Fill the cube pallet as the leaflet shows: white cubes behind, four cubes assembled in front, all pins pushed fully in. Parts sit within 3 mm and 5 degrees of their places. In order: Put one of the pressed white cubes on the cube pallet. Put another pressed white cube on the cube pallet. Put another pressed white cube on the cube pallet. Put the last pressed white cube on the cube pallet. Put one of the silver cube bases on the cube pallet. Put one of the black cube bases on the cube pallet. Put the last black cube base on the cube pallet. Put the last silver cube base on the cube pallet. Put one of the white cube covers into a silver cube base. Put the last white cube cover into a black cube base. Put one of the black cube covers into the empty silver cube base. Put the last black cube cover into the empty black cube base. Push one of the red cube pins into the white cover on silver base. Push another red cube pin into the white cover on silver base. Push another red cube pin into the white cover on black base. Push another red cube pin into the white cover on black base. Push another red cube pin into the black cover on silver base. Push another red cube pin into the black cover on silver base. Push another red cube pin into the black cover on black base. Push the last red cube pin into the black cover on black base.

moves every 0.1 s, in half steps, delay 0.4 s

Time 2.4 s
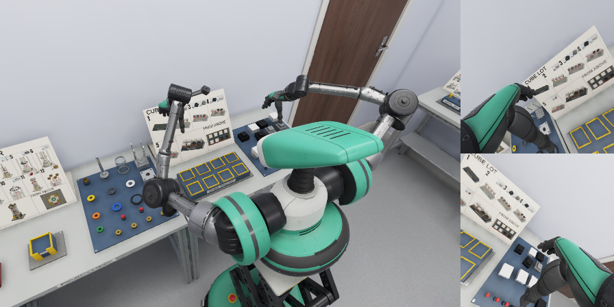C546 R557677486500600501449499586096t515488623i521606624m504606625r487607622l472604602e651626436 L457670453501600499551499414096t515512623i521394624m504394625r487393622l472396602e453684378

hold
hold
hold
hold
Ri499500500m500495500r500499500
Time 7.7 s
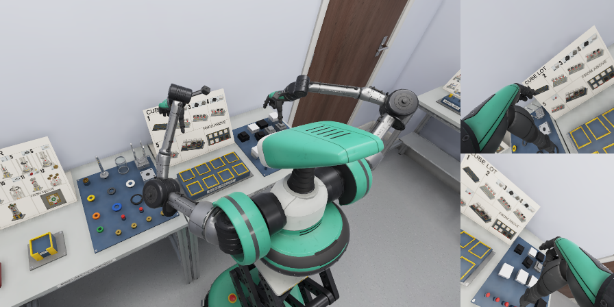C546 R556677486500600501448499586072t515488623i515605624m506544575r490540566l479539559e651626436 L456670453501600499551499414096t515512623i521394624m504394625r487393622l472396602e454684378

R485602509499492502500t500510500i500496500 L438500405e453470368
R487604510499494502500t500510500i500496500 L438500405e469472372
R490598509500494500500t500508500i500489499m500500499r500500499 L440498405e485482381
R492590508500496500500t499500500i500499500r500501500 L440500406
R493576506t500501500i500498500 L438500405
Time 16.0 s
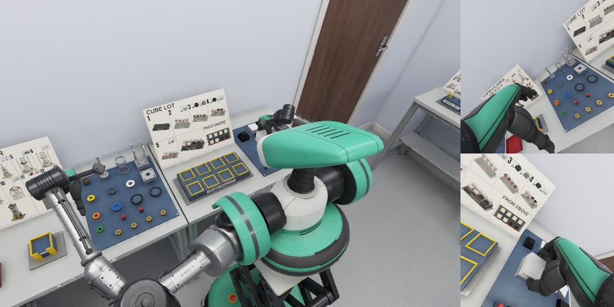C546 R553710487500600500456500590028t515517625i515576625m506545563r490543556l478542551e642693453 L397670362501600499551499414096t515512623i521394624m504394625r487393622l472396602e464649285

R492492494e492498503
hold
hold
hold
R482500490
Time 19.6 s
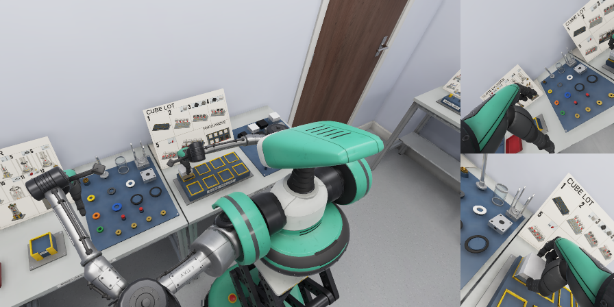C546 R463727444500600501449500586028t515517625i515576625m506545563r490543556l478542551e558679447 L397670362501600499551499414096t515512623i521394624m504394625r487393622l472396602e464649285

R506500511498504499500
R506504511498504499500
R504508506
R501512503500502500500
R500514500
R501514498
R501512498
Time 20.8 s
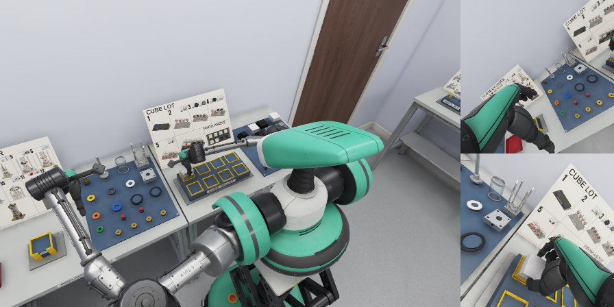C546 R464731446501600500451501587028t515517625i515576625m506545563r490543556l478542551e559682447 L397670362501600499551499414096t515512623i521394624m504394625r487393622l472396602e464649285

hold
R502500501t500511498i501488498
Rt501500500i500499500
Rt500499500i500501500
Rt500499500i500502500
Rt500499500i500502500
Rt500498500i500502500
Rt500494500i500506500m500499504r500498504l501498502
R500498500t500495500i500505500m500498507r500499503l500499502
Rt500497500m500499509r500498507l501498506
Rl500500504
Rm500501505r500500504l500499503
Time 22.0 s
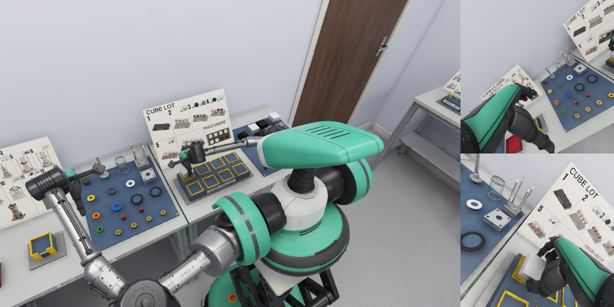C546 R464732447501600500451501587033t515514625i514579625m506545563r490543556l478542551e559682447 L397670362501600499551499414096t515512623i521394624m504394625r487393622l472396602e464649285

Rr500500502l500500502
R500484500r500500502
R502458501l500500502e500472506
R518444510r500500502e513460521
R548450526r500499501e542472539
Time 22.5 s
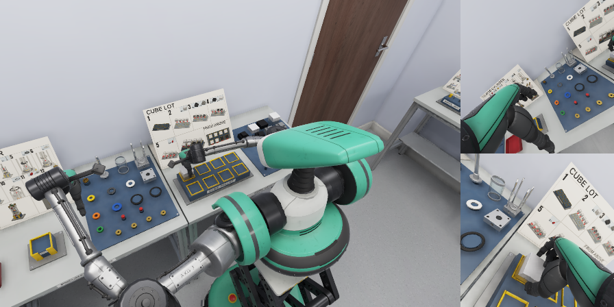C546 R464732447501600500451501587039t515510625i514584625m506543573r490541563l478540557e559682447 L397670362501600499551499414096t515512623i521394624m504394625r487393622l472396602e464649285

R574470542l501500501e567488552
R590492550e584500554
R594508555498498499500e591506551
R594512555
R594512555
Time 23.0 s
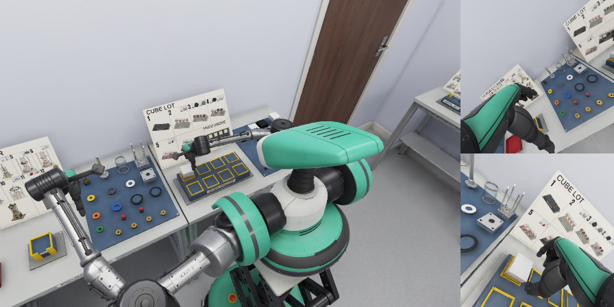C546 R470722450500600500451500587039t515510625i514584625m506544574r490540566l478540559e562676451 L397670361501600499551499414096t515512623i521394624m504394625r487393622l472396602e464649285

R592512554
R594512555e601500518
R594512555e601496512
R592512554e600498505
R592514554e601500497
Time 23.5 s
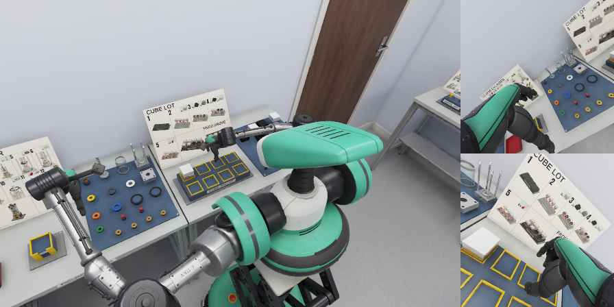C546 R495723464500600500450500587039t515510625i514584625m506544574r490540566l479540560e587678464 L397670362501600499551499414096t515512623i521394624m504394625r487393622l472396602e464649285

R592510554500498500500e604496489
R592510554e598494483
R592512554e594494477
R591510553498500499500
R591512553
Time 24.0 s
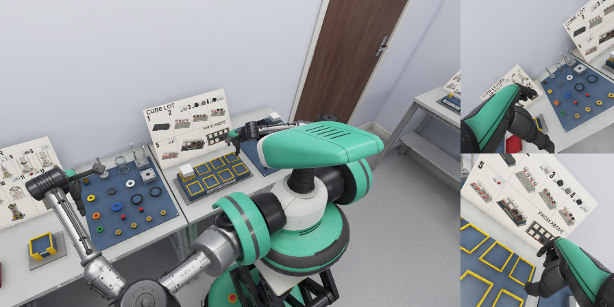C546 R519726478500600500450500587039t515510625i514584625m506544574r490540566l479540560e614678466 L397670362501600499551499414096t515512623i521394624m504394625r487393622l472396602e464649285

R592512554
R592510554500498500500
R590510555
R580510548
R563508537
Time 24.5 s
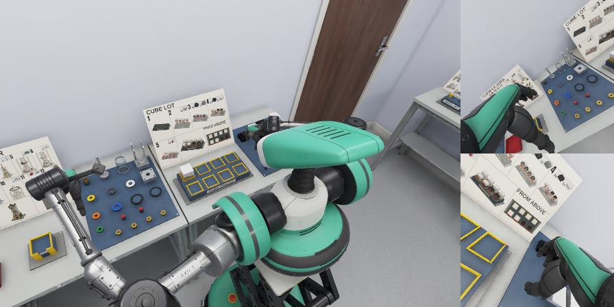C546 R544729492500600500449500586039t515510625i514584625m506544574r490540566l479540560e638676460 L397670362501600499551499414096t515512623i521394624m504394625r487393622l472396602e464649285

R540504523
R518502510
R505500504
hold
hold
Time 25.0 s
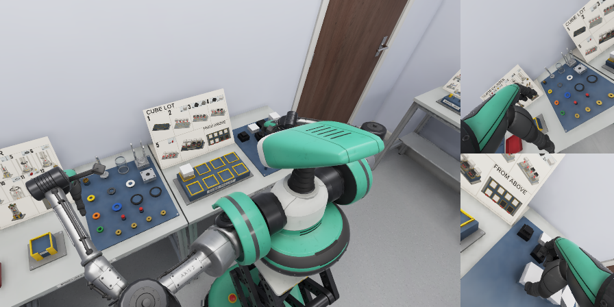C546 R564731504500600500448500586039t515510625i514584625m506544574r490540566l479540560e654674450 L397670362501600499551499414096t515512623i521394624m504394625r487393622l472396602e464649285

hold
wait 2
R510514502
R518528503502502501500
R516532502
R508530501
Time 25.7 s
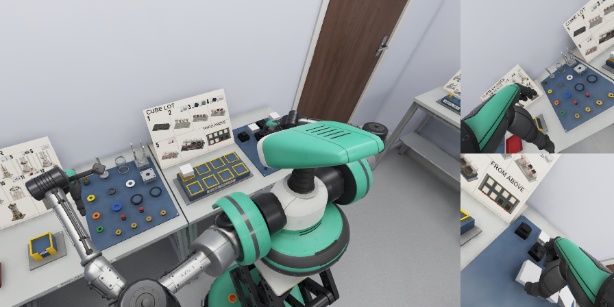C546 R566732505501600501449500586039t515510625i514584625m506544574r490540566l479540560e655673449 L397670362501600499551499414096t515512623i521394624m504394625r487393622l472396602e464649285

R504530502
R500526500
R500516500
hold
hold
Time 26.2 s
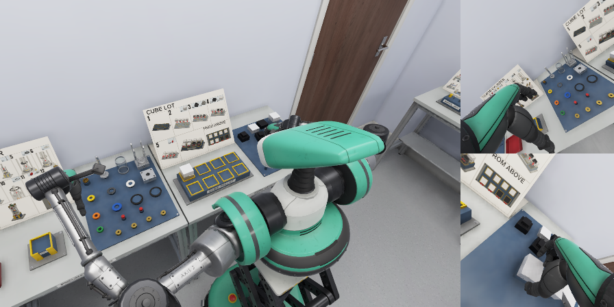C546 R569738506500600501449499586039t515510625i514584625m506544574r490540566l479540560e656674448 L397670362501600499551499414096t515512623i521394624m504394625r487393622l472396602e464649285

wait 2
Rt500502500i501497500
Rt500508500i501492500
Rt500511500i500489500
Rt500502500i500498500
Rt501506499i501493499m500500498r500501498l500500499
Rt501514497i502485497m500500497r500500497l500500497
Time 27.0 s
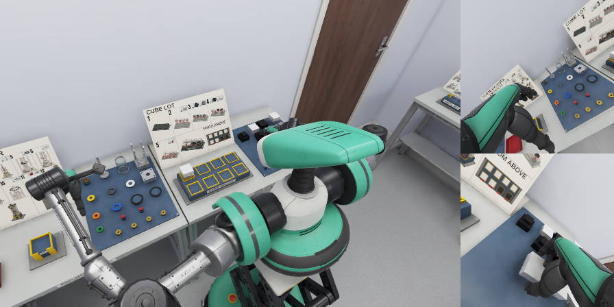C546 R569742506500600501449499586039t515510625i514584625m506544574r490540566l479540560e656675448 L397670362501600499551499414096t515512623i521394624m504394625r487393622l472396602e464649285

Rt501520496i502480496m500500497
Rm500500497r500500497
R498494499t501522496i502478495m500500497r500500497l501501498
R497472497m500500497l501501498
R490448494m500500497r500500497l501501498
R464448478m500500497l500500498e486488514
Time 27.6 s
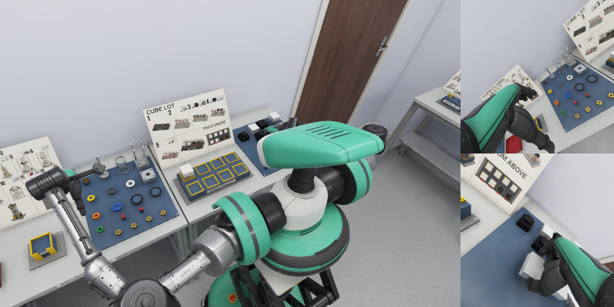C546 R569742506500600501449499586028t515517624i515576625m506544571r490540563l479540557e656675448 L397670362501600499551499414096t515512623i521394624m504394625r487393622l472396602e464649285

R434462462
R414476451m500500497r500501497l500500498
R409486447
R409490447
R409488447m500501498r499501499l500501498e425510540
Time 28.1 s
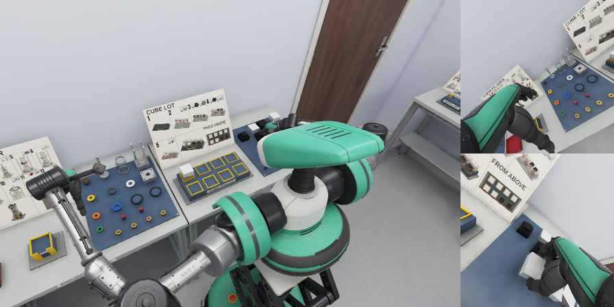C546 R564733503500600501449499586028t515517624i515576625m506544566r490540559l479541554e655673449 L397670362501600499551499414096t515512623i521394624m504394625r487393622l472396602e464649285

R409488447e419508538
R409488447e414508534
R411490448r500502499e410510528
R411488448e406508522
R409488447e401504515
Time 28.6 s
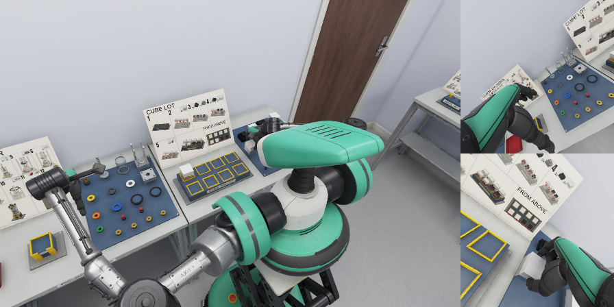C546 R539730489500600501449499586028t515517624i515576625m506544563r490541557l478541552e639677459 L397670362501600499551499414096t515512623i521394624m504394625r487393622l472396602e464649285

R409488447502498501500
R409488447
R411488448
R411488448500500500500e399498488
R411488448e402494481
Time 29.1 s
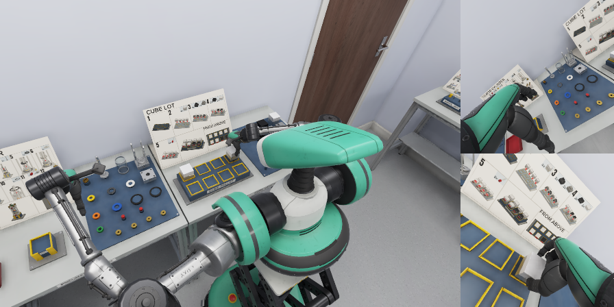C546 R515728476500600500449500586028t515517624i515576625m506545562r490543556l478542551e615679466 L397670362501600499551499414096t515512623i521394624m504394625r487393622l472396602e464649285

R415490449e409496475
R425492456e420498473
R450506470e448504478
R474518485e475508487
R492516494
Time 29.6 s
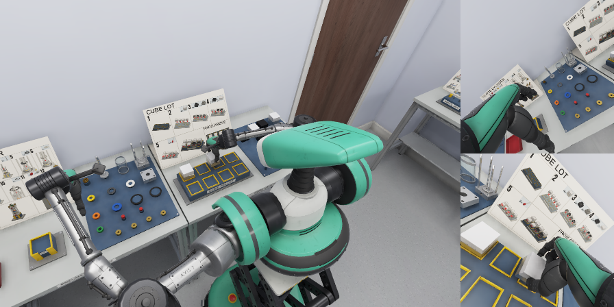C546 R491726462501600500449500586028t515517624i515576625m506545562r490543556l478542551e588679464 L397670362501600499551499414096t515512623i521394624m504394625r487393622l472396602e464649285

R499508497
hold
hold
hold
hold
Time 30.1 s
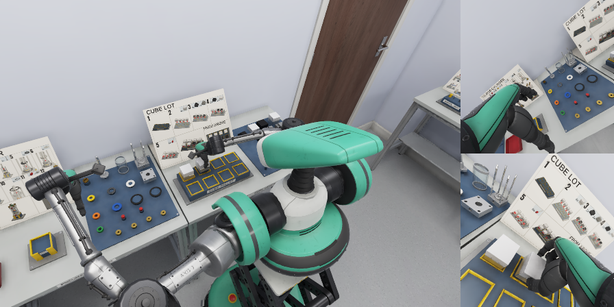C546 R481729456501600500449500586028t515517624i515576625m506545562r490543556l478542551e576680459 L397670362501600499551499414096t515512623i521394624m504394625r487393622l472396602e464649285

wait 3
R500498500500502500500
R500500500
R500504500498502499500
R499506502498502499500
R499508502500502500500
R500510500
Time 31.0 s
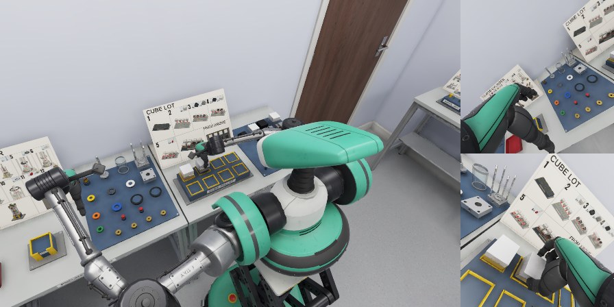C546 R481729456500600500450500586028t515517624i515576625m506545562r490543556l478542551e576680459 L397670362501600499551499414096t515512623i521394624m504394625r487393622l472396602e464649285

R503510499
R503508499
hold
R500502500
hold
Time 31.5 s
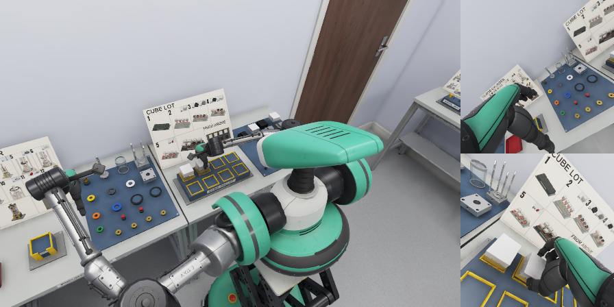C546 R481731457501600500451500587028t515517624i515576625m506545562r490543556l478542551e575682459 L397670362501600499551499414096t515512623i521394624m504394625r487393622l472396602e464649285

hold
Rt501516497i502483497
Rt500506499i500494499
Rt500499500i500501500
Rt500499500i500501500
Rt500498500i500502500
Rt500498500i500502500
Rt500494500i500505500m500499502r500499501l500499501
Ri500505500m500499506r500499502
Rt500496500i500503500m500499509r500498506l500499504
Rm500499507r500499504l500499504
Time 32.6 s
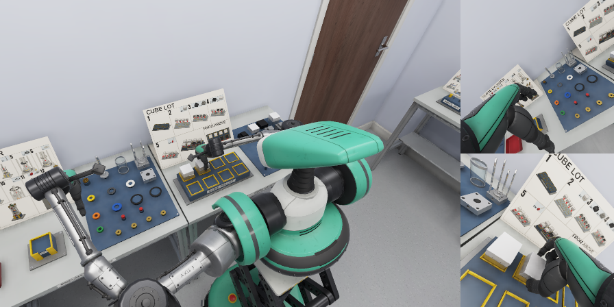C546 R481732457501600500451500587032t515515624i515579625m506545562r490543556l478542551e575682458 L397670362501600499551499414096t515512623i521394624m504394625r487393622l472396602e464649285

Rm500500506r500497504l501499506
Rr500499505
R500494500l501499504
R502472501t500501500l500500502
R506448502r500500502
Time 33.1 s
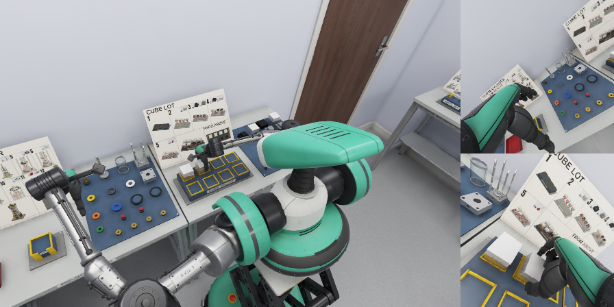C546 R481732457501600500451500587039t515509624i515583625m506543571r490541561l478540555e575682458 L397670362501600499551499414096t515512623i521394624m504394625r487393622l472396602e464649285

R530444517r500500501
R558456533501502498500e554476527
R580480547e578486531
R589500552498502499500e591498527
R592510554498502499500e600506520
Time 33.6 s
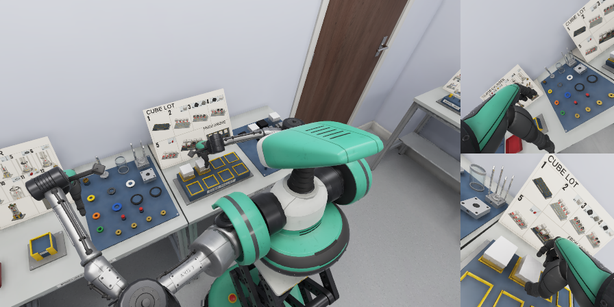C546 R482727457501600500451500587039t515510624i515583625m506544574r490540565l478539559e576680459 L397670362501600499551499414096t515512623i521394624m504394625r487393622l472396602e464649285

R591510553500502500500e599502513
R591510553500502500500e597500506
R591512553498504499500e598500500
R591512553e596498493
R590510555e595496485
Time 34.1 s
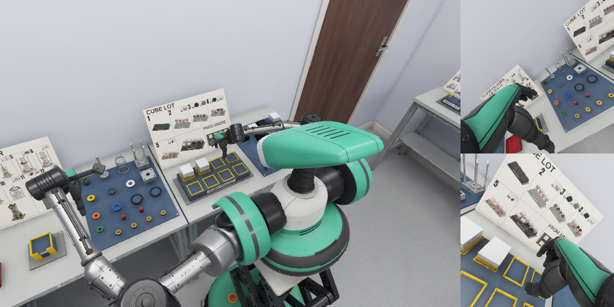C546 R504723470501600500452500588039t515510624i515583625m506544574r490540566l478539559e596678466 L397670362501600499551499414096t515512623i521394624m504394625r487393622l472396602e464649285

R591512553500502500500e593494480
R591510553e589492474
R591512553500502500500e584492470
R591510553500502500500e579488466
R591512553498504499500
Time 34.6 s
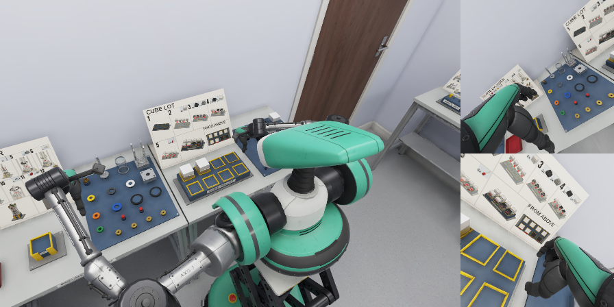C546 R528725484501600500454500589039t515510624i515583625m506544574r490540566l478539559e622678465 L397670362501600499551499414096t515512623i521394624m504394625r487393622l472396602e464649285

R590510555
R590512555500502500500
R589510552500502500500
R589510552
R585510551500502500500
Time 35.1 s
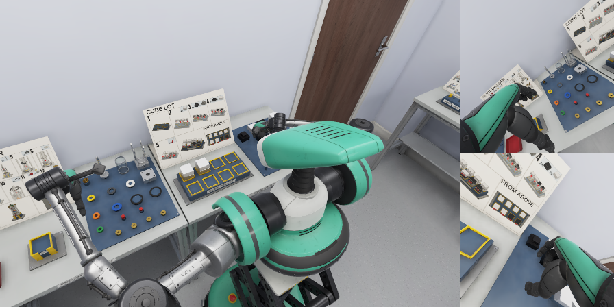C546 R550728496501600500456500590039t515510624i515583625m506544574r490540566l478539559e644675457 L397670362501600499551499414096t515512623i521394624m504394625r487393622l472396602e464649285

R571510543
R552506530500502500500
R527502518
R510500506
R500500500
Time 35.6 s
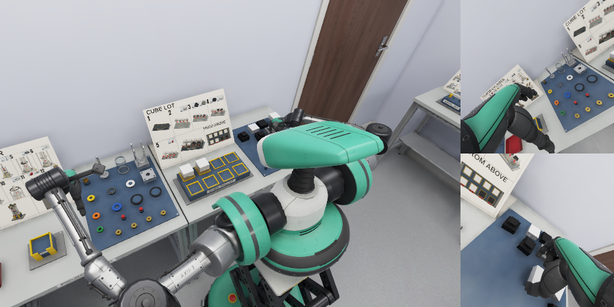C546 R576731511501600500457500590039t515510624i515583625m506544574r490540566l478539559e658672447 L397670362501600499551499414096t515512623i521394624m504394625r487393622l472396602e464649285

hold
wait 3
R510512502501502503500
R520526504
R518532503500502500500
R510530502500502500500
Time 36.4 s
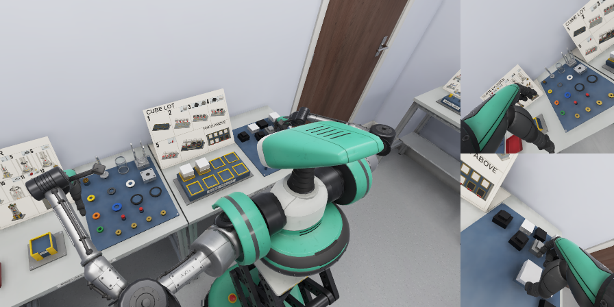C546 R581732514501600500458500591039t515510624i515583625m506544574r490540566l478539559e660672445 L397670362501600499551499414096t515512623i521394624m504394625r487393622l472396602e464649285

R504530502
R500526500
R498516499
hold
hold
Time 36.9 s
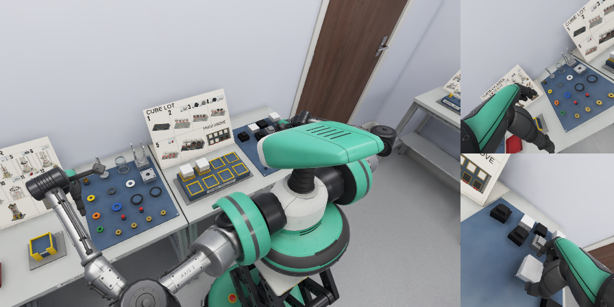C546 R584738515500600501459499591039t515510624i515583625m506544574r490540566l478539559e661672444 L397670362501600499551499414096t515512623i521394624m504394625r487393622l472396602e464649285

hold
Rt500505500i500494500
Rt500511500i500489500
Rt500503500i500496500
Rt501509499i501491499m500500498r500501498l501500498
Rt501516497i502484497m500500497r500500497
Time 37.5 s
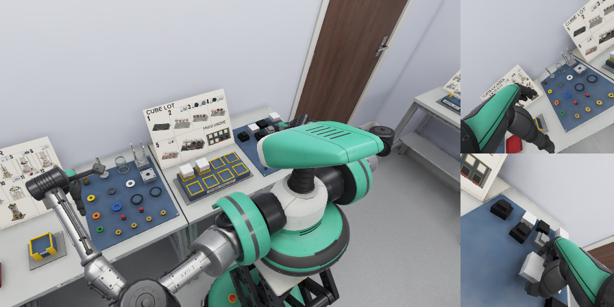C546 R584742515500600501459499591039t515510624i515583625m506544574r490540566l478539559e661673444 L397670362501600499551499414096t515512623i521394624m504394625r487393622l472396602e464649285

Rt502520496i503480496m500500497l501500497
Rm500500497r500500497
Rt501521496i502478496m500500497r500500497l500500498
R493488497m500500497r500500497l500500498
R482468490m500500497r500500497l500500498
R460458477500498500500
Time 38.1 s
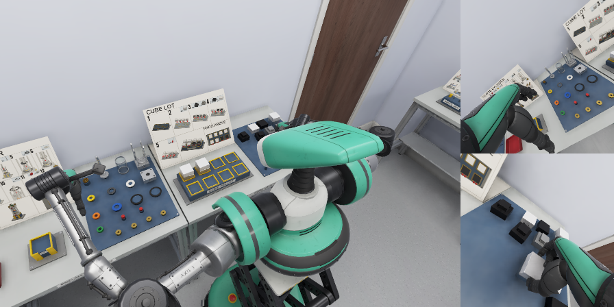C546 R584742515500600501459499591028t515517624i515577625m506544572r490540564l479540558e661673444 L397670362501600499551499414096t515512623i521394624m504394625r487393622l472396602e464649285

R431466458500496500500i503478495m500500497r500501497l500501498
R409478447e464504535
R404482445500496500500
R406482445501496498500m500501498r499501499l500501498
R406484444500496500500
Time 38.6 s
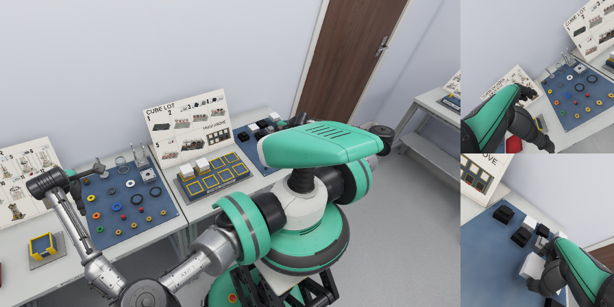C546 R580737513500600501459499591028t515517624i514576625m507544567r490540559l479540554e660673445 L397670362501600499551499414096t515512623i521394624m504394625r487393622l472396602e464649285

R404484445500496500500
R404484445500496500500t502522496r500501499
R406484445500496500500
R406484445500496500500e416508534
R406484445500496500500e410504529
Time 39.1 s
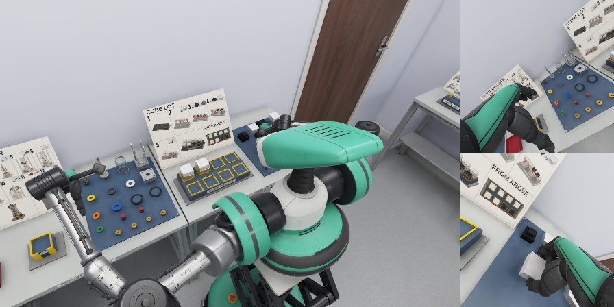C546 R555733499500600501456499590028t515517624i515576625m507545563r490541557l478541551e648675454 L397670362501600499551499414096t515512623i521394624m504394625r487393622l472396602e464649285

R406484444502496501500e406504523
R406484444502496501500e402504517
R406486444500494500500e398502511
R407484448
R412484450502496501500
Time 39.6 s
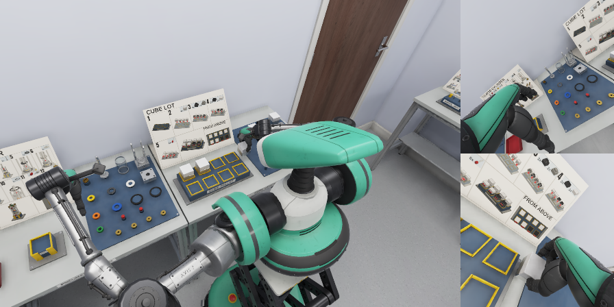C546 R530729485500600500453500588028t515517624i515576625m507545563r490542556l478541551e627679464 L397670362501600499551499414096t515512623i521394624m504394625r487393622l472396602e464649285

R431494458
R457512473500498500500
R481518488
R495510496
R500502500
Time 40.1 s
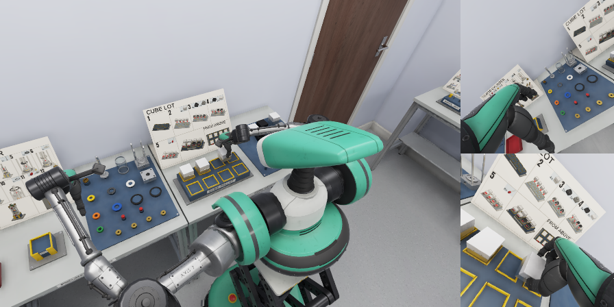C546 R505726471500600500450500586028t515517624i515576625m507545563r490542556l478541551e601680466 L397670362501600499551499414096t515512623i521394624m504394625r487393622l472396602e464649285

hold
hold
hold
hold
hold
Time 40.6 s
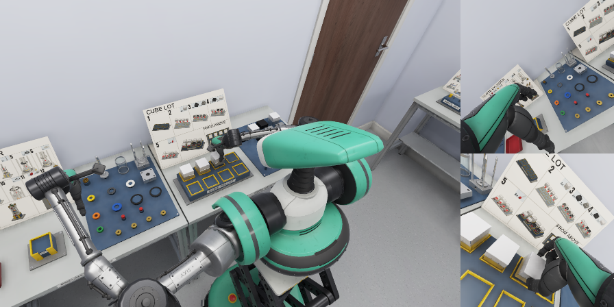C546 R499729467501600500449500586028t515517624i515576625m507545563r490542556l478541551e594682465 L397670362501600499551499414096t515512623i521394624m504394625r487393622l472396602e464649285

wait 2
R500500500500502500500
R500502500500504500500
R501506498
R501510498
R501512498
R501510498
R500506500
